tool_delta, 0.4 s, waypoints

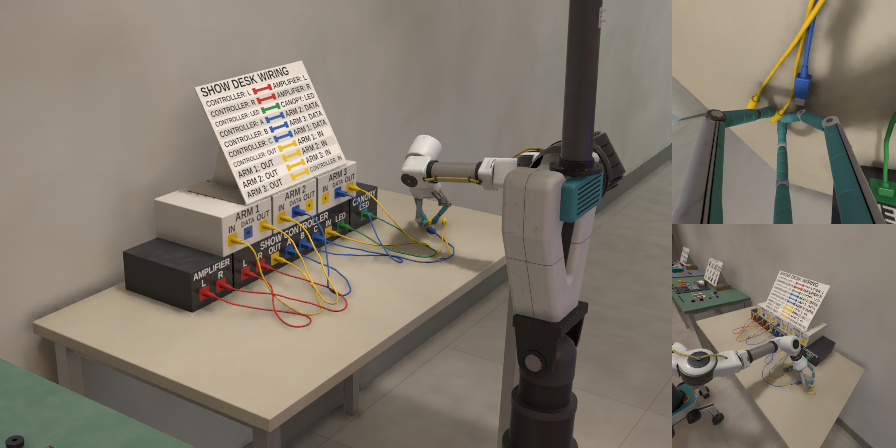R 263 932 2515, 10 85 52, -99 10 2, 6, tips 0 -20 197, -1 0 197, -7 0 200. Base. Camera 940, 0 35 94, 100 -1 0

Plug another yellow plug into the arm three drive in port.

R496497491500500499536t500526491i469481480m541481476 B500500500
